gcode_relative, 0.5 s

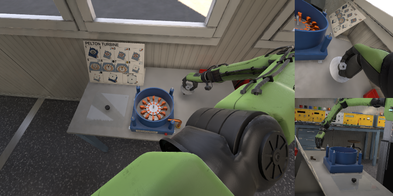R 343 -552 128, 4 -1 -100, 98 19 4, 25, tips 15 25 124, 24 64 125, 6 67 125, -10 42 56. Base. Head -37 57. Camera 106 -43 775, 43 -33 -84, -61 -80 0

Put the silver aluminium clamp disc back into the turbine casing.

G91 G1 X45.3 Y12.4 Z34.8 A-0.4 B-1.0 C2.5 S10.5
